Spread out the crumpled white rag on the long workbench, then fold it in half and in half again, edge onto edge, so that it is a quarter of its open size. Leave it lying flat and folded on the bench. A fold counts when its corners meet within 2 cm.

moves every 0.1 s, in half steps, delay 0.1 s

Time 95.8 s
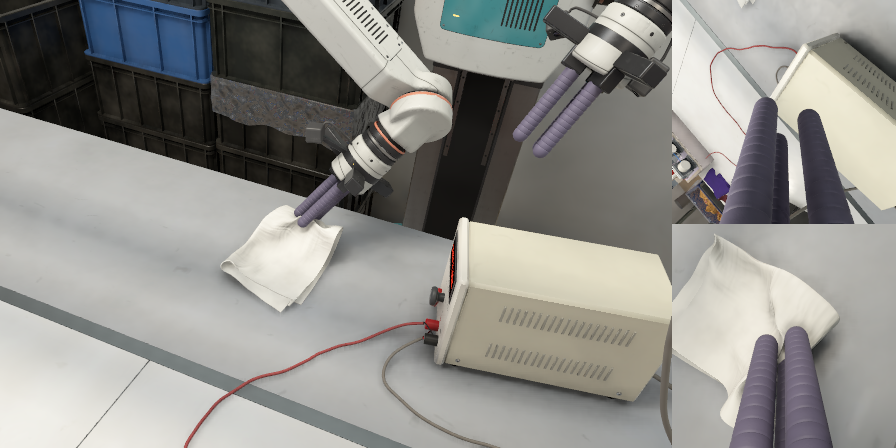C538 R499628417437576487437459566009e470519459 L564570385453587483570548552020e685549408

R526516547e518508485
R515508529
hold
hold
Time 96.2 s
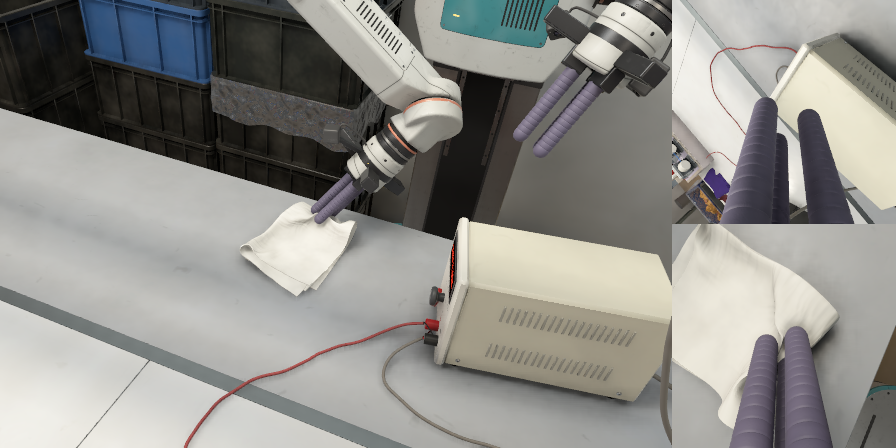C538 R504633426437576487437459566009e473520456 L564570385453587483570548552020e685549408

hold
hold
hold
R500494504500500500510
R497492505500500500518
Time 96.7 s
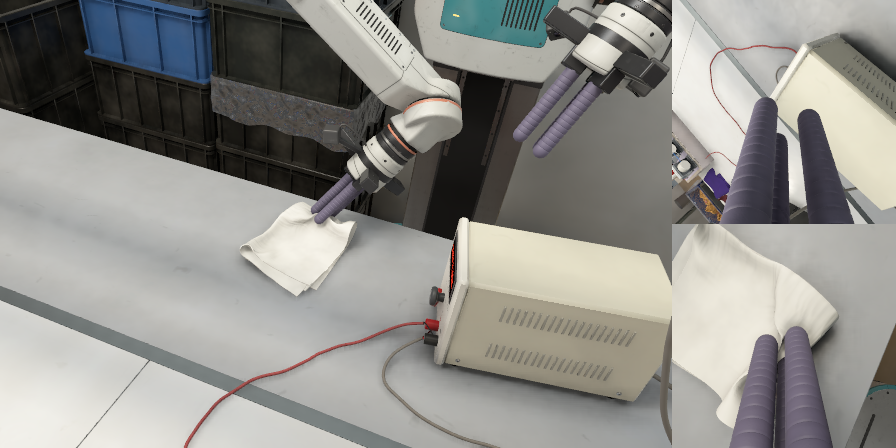C538 R504633426437576487437459566009e473520456 L564570385453587483570548552020e685549408

R496492507
R495492509500500500517
R496490507
R501486507
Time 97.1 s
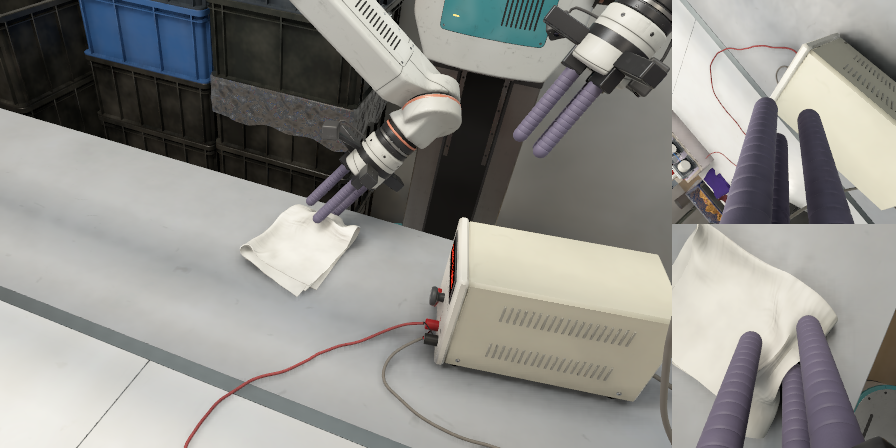C538 R504631427437577487437459566040e472519456 L564570385453587483570548552020e685549408

R516468512
R532450513500498500500e516468500 L497500505
R532450504503496495500 L493502512
R519462495509494489497 L486506517500502500500
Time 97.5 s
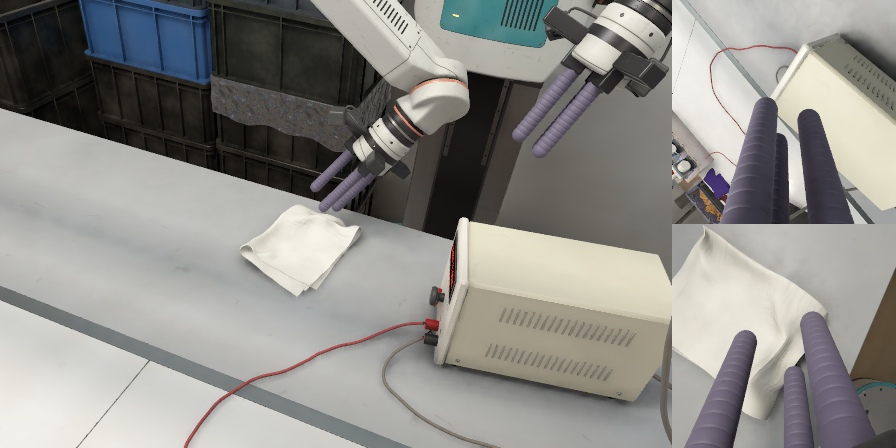C538 R507625428437576487437459566040e474514457 L564571385453587483570548552020e685549408

R503478483512490484500 L475512525
R492492473515486478497 L467520534499502497500
R488496468517482475500 L465520538e469510485
R488496468515480474500 L467518539501502498500e465514485
